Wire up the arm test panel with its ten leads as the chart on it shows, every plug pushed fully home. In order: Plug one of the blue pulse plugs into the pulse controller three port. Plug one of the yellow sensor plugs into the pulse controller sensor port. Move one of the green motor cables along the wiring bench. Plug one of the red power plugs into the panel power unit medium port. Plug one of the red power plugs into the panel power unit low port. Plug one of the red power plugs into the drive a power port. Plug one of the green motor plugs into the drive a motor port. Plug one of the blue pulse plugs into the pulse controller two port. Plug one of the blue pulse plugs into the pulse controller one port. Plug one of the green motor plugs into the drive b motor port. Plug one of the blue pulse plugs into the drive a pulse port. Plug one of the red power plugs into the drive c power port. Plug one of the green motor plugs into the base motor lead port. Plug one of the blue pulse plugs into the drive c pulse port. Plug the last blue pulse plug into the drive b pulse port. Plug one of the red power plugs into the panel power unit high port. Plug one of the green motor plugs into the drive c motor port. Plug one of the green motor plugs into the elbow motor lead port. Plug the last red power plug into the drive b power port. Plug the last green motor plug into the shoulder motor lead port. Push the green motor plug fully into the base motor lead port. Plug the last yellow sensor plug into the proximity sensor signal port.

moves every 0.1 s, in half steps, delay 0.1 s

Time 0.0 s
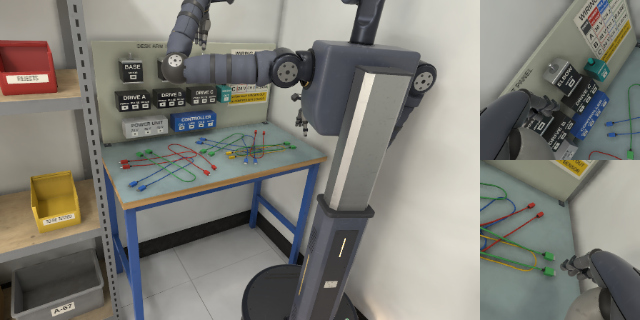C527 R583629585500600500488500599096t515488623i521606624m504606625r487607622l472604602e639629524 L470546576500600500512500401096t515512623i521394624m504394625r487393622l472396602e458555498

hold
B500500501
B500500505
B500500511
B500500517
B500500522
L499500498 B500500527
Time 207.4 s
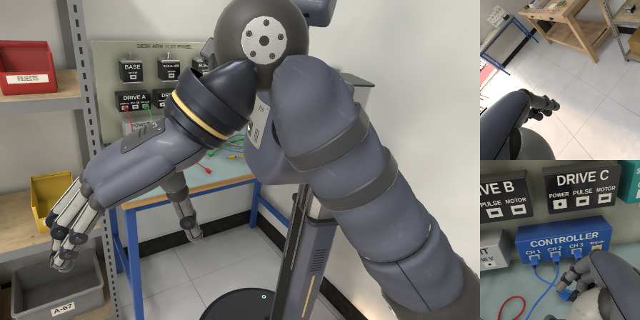C527 R474637590436576489482499598019t515523624i515571625m506544574r490540566l478539560e583598537 L480559315500600500597500522096t515512623i521394624m504394625r487393622l472396602e559568311

R526492489498462501500e518474491
R524492488499462502500e510492489
R522492488499460502500e504500493
R522494490498460501500e496516493
R522496488498460501500e485534491
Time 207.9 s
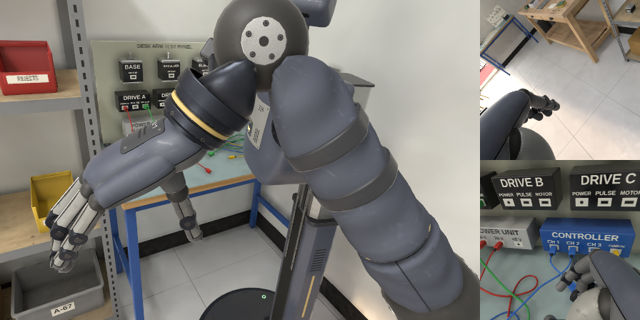C527 R481634586443575467449499586019t515523624i515571625m506544574r490540566l478539560e586596535 L480559314500600500597500522096t515512623i521394624m504394625r487393622l472396602e559568311

R523512486500460500500e474552488
R523534486500460500500e464564489
R519562487498462501500e459564492
R518582489498466501500e463548499
R514580492500474500500
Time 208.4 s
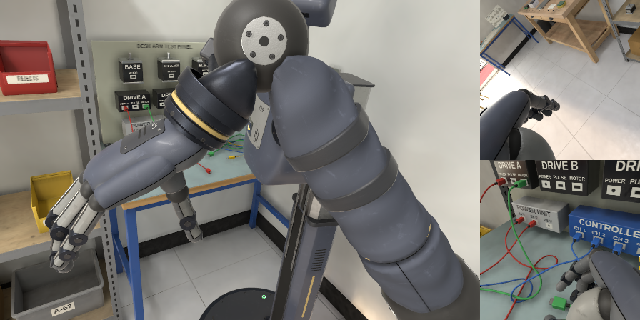C527 R487644582458574448422500563019t515523624i515571625m506544574r490540566l478539560e577611532 L480559314500600500597500522096t515512623i521394624m504394625r487393622l472396602e559568311

R511562495500482500500
R507534496499490498500
hold
hold
hold
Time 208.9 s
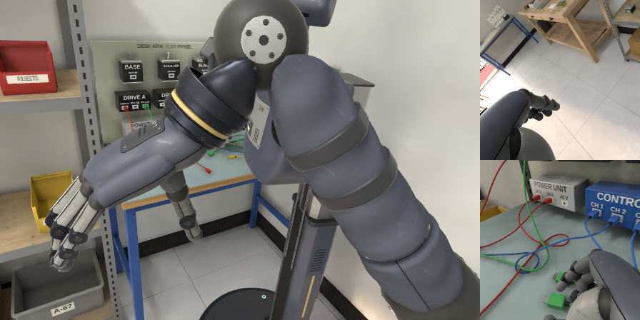C527 R490655580464574443415500553019t515523624i515571625m506544574r490540566l478539560e574613533 L480559315500600500597500522096t515512623i521394624m504394625r487393622l472396602e559568311

R484516502
R470532506
R469540506500502500500
R476542504
R487538499
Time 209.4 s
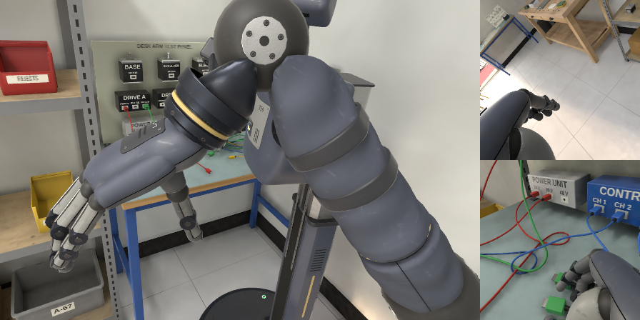C527 R484661581464574443416501554019t515523624i515571625m506544574r490540566l478539560e569617535 L480559315500600500597500522096t515512623i521394624m504394625r487393622l472396602e559568311

R494528500
R498514499
R500504500
hold
hold
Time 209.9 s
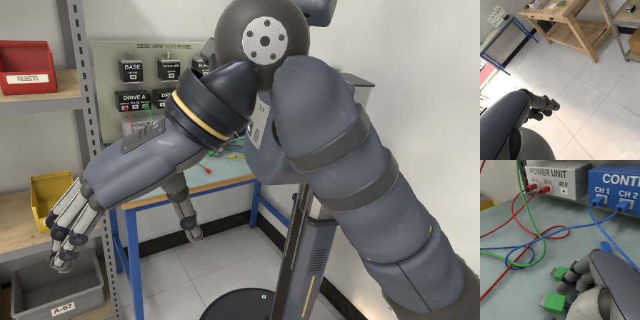C527 R483666581464574444416500554019t515523624i516570625m506544574r490540566l478539560e568619534 L480559314500600500597500522096t515512623i521394624m504394625r487393622l472396602e559568311

Rt500504500i499497500
hold
Ri500496500
Rt499504500i500496500
Ri500496500
Rt499504500i500496500
Rt499504500i500495500
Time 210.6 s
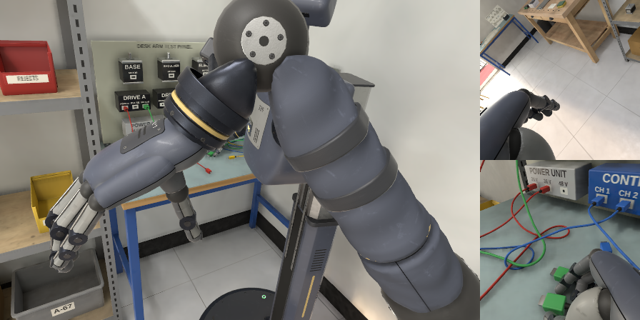C527 R483666581464574444416500554012t516528624i515566625m506544574r490540566l478539560e568619534 L480559314500600500597500522096t515512623i521394624m504394625r487393622l472396602e559568311

Rt499504500i500495500
Rt499504500i500494500
Rt500507498i501492498l500500499
Rt502522492i504477491m500500497r500500497l501500498
R502504499t504536483i507465481l501500497
Rt504539480i507463478m500500497r500500497
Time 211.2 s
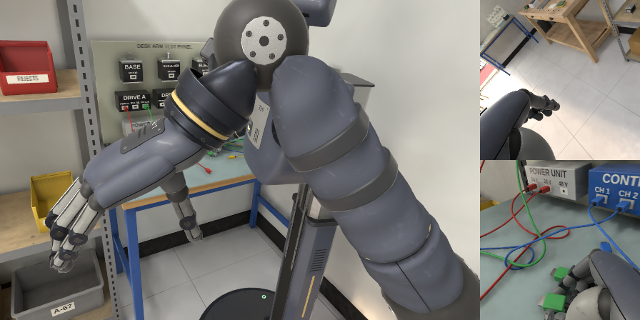C527 R483666581464574443416500554006t516531624i517561626m506544573r490540565l479539559e568619534 L480559314500600500597500522096t515512623i521394624m504394625r487393622l472396602e559568311

Rt504540480i507462478m500500497r500500497l501500497
Rm500500497r500500497
R502488499500502500500m500500497l500500498
R504462499500508500500m500500497r500500497l500500498
R504432501500514500500t503537482i507465481m500500497l500500498
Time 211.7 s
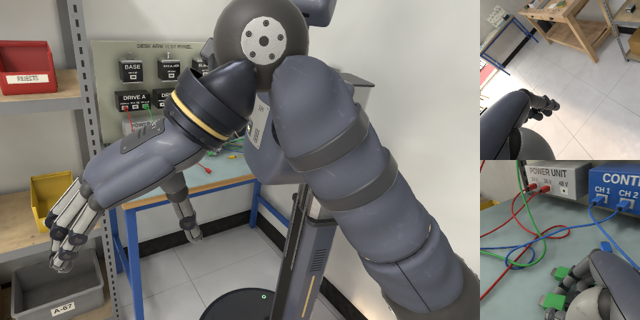C527 R483664581463574444417500555006t516532624i515561625m506544569r490540561l479539555e570618533 L480559315500600500597500522096t515512623i521394624m504394625r487393622l472396602e559568311

R503408503500518500500t502530487i505472487m500500497r500501497l500501498
R502394506500520500500t501522492i504479492m500500497r500501497l500501498
R501388502500522500500t501519493i502482493m500500497l500501498
R498396501500526500500i502481493m500500497r500501498e521486484
R493414504500532500500t503523491i503477490m500501498l500501499e497518474
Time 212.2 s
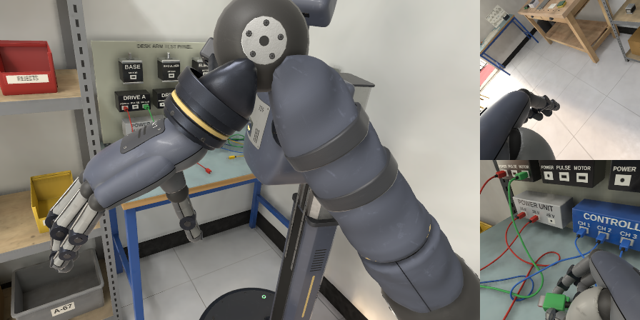C527 R483638582454575452428500570006t515532624i516562626m506544564r490541557l478541552e579610531 L480559315500600500597500522096t515512623i521394624m504394625r487393622l472396602e559568311

R487440507500538500500t504527490i505473488r500502500e487530472
R483466506500538500500t505530487i504469485e490522478
R481482507500538500500t505529488i501470485r499502500e490520484
R479488507499538498500t505525491i503474489r499501499
R477488506499540498500t505519494i503481493
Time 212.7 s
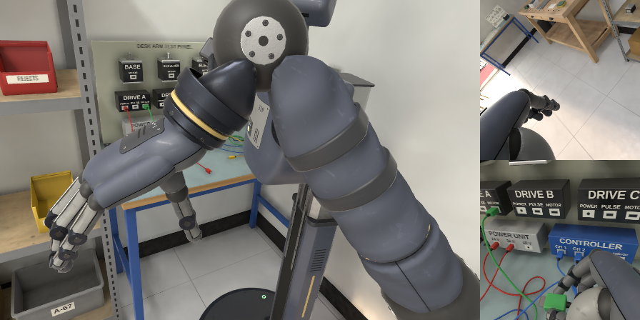C527 R479626585441575471456500590006t515532624i516561625m506545562r490543556l478541551e575616526 L480559315500600500597500522096t515512623i521394624m504394625r487393622l472396602e559568311

R477486506502540499500t505521493i503479492
R477486506502540499500e468526502
R477486508499538498500t503520493i503480492
R477486508499538498500t502524492i503477491
R478488510499540498500t502521493i503479492
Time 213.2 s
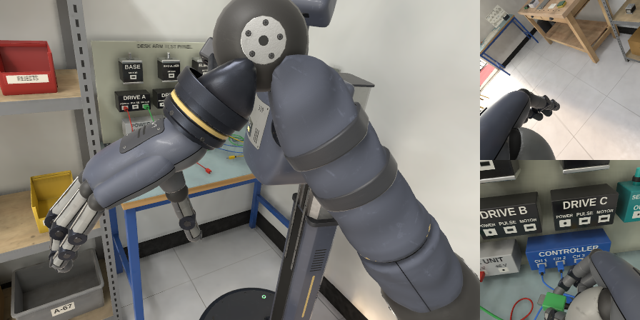C527 R473622587435576494491501600007t517531624i516561626m506545562r490543556l478542551e565624527 L480559314500600500597500522096t515512623i521394624m504394625r487393622l472396602e559568311

R478488510499540498500t503525490i505475489
R477488508499538498500t503529488i505471487
R475488508501538496500t504533485i507468484
R476490510499540496500t504536483i507465481e413526525
R476490512499540498500t505539480i507461478e411522523
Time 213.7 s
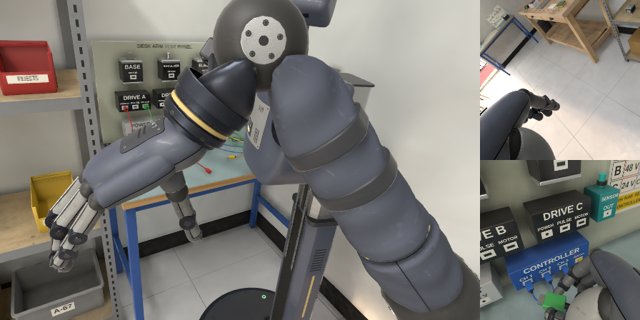C527 R467619591439577518528500596006t517532624i516561625m506545562r490543556l478542551e545633532 L480559314500600500597500522096t515512623i521394624m504394625r487393622l472396602e559568311

R476488510499538498500
R476488510499538496500t504536482i507464480
R476486510499540496500i508463479
R473490515499540498500t505538480i508461477
R468494521499538498500i508461478e404502504
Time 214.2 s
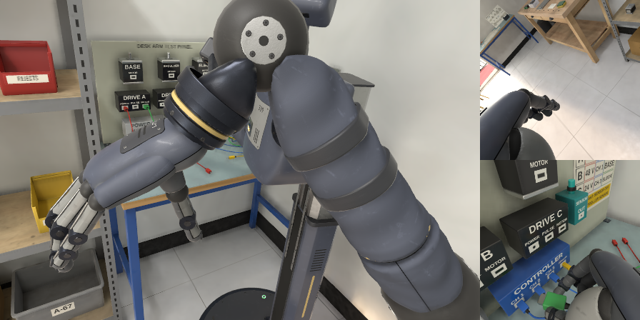C527 R461616594450578538561500579006t517532624i516561625m506545562r490543556l478542551e523634540 L480559315500600500597500522096t515512623i521394624m504394625r487393622l472396602e559568311

R462502530499536498500t504536482i508464480e392506483
R455514543500536500500t503529487i506469485e390500475
R456520545500530500500t502525490i505473488e405494475
R460518537500522500500t501522492i504476490e424492476
R472514528500514500500t502526490i505473488e445492479
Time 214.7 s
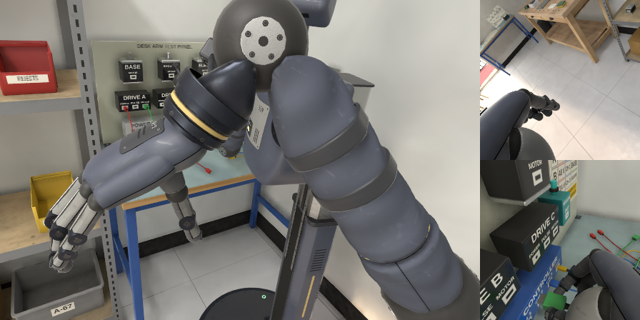C527 R451618605465579551583500556006t517532624i516562626m506545562r490543556l478542551e497634534 L480559314500600500597500522096t515512623i521394624m504394625r487393622l472396602e559568311

R484508517500508500500t503530487i505469485e465496484
R492504510500504500500t504529488i505470486e476498486
R493504506500502500500t503521492i504478491m500500499l500501499e480498487
R493502506t502518494i503481493l500501500e487498489
Rm500500501
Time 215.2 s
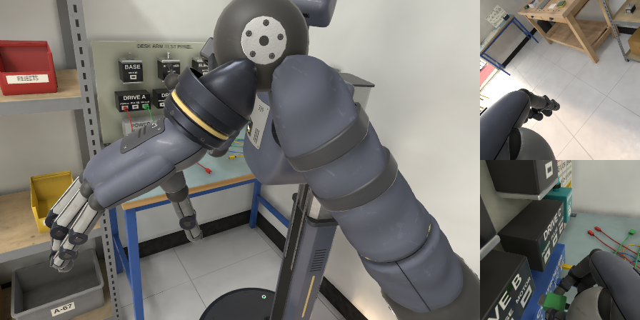C527 R447620609468579553586500551006t516532624i515561625m506545562r490543555l478542550e490633531 L480559314500600500597500522096t515512623i521394624m504394625r487393622l472396602e559568311

Rt502519494m500500501
hold
R502500499500502500500
hold
hold
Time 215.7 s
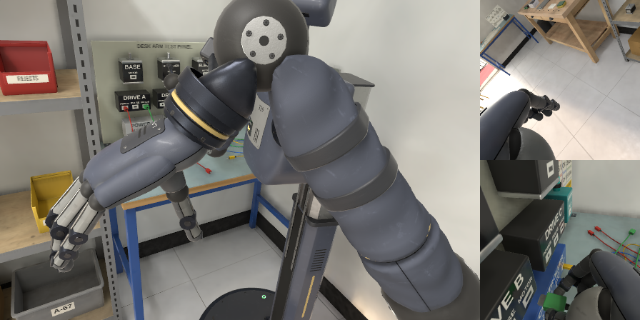C527 R447620609469579553586500551007t516531624i515561625m506545562r490543555l478542551e490632530 L480559315500600500597500522096t515512623i521394624m504394625r487393622l472396602e559568311

R494496502499504496500
R493492504496510493500e467486500
R491492504494512493500e456482497
R489494505494512493500e460482496
R488494511e468484498
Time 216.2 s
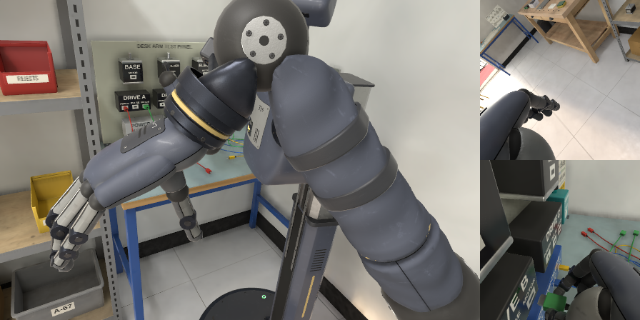C527 R445619610477582552590497544007t516531624i515561625m506545562r490543555l478542551e482629530 L480559315500600500597500522096t515512623i521394624m504394625r487393622l472396602e559568311

R489496515e476488496
R491498515e480490495
R493500512e482492494
R494500508
Rt505523491i504477490l501499500
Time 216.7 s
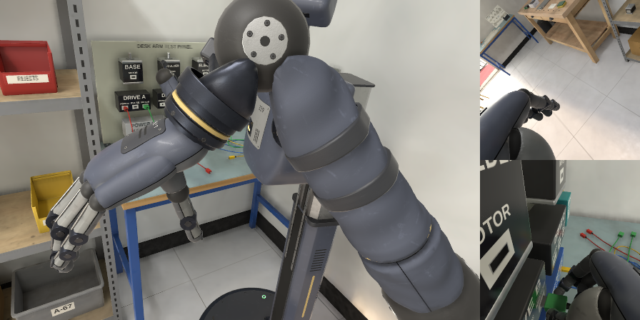C527 R443618613478582552590497543007t514532624i515562626m506545562r490543555l478542551e477627529 L480559314500600500597500522096t515512623i521394624m504394625r487393622l472396602e559568311

Rt506527489i505473488
Rt506530487i506469485
Rt507533484i507465482
Rt507537482i508462479
Rt507538481i508461478
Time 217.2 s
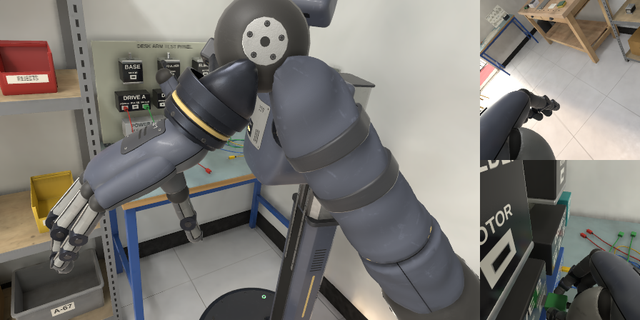C527 R443618613478582552590497543005t515533624i515562625m506545562r490543555l478542550e477627529 L480559314500600500597500522096t515512623i521394624m504394625r487393622l472396602e559568311

hold
hold
hold
hold
hold
hold
